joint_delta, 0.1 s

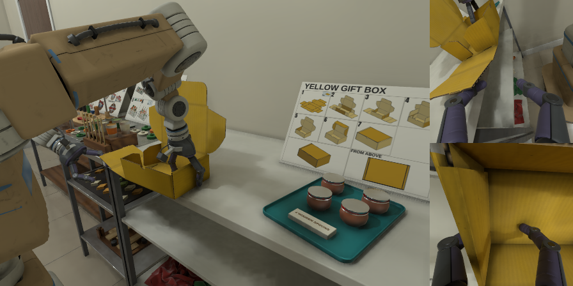R joints 108 -1 -124 78 -55 11 77, 482 -81 818, 21 4 -98, -8 100 3, 64, tips 0 -41 146, 0 40 146. L joints 57 76 -96 111 -8 20 110, 357 233 799, 33 -82 -47, -89 -10 -44, 54, tips 0 36 146, 0 -34 146. Torso joints 421. Base. Camera 4 -608 1178, 71 62 -33, 65 -76 -3

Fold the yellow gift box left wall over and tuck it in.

R488477488478492501503515t500501499i500514502 L555523542573430455552513t500506500i500492500 B500500500
